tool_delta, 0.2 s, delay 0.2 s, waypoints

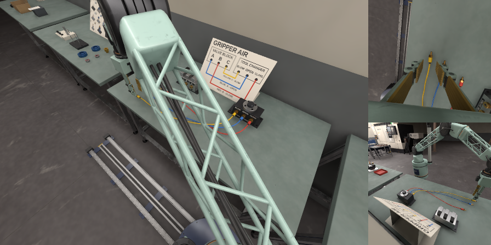R -304 655 719, 2 100 -1, 60 0 80, 44. Base. Camera 730, 0 82 58, 100 0 0

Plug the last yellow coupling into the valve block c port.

R506500512500503500500 B500500499
